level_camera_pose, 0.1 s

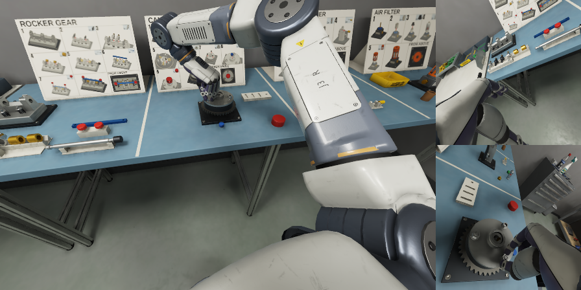R -31 304 529, -1 100 0, 97 1 -24, 2, tips 14 35 125, 16 58 125, 6 45 63, -10 43 56, -22 42 51. L -522 221 17, 0 100 0, 51 0 -86, 96, tips 15 12 123, 21 -106 124, 4 -106 125, -13 -107 122, -28 -104 102. Base. Head -31 46. Camera 385, 0 72 70, 100 0 0
R492576382499600500597501476002t500500500i500500500m500500500r500500500l500500500 L369555254500600500551500414096t500500500i500500500m500500500r500500500l500500500 B500500500 E500500

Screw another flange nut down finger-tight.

R492576382500600500600500496004t500497500i500502500l501499501 L370555254
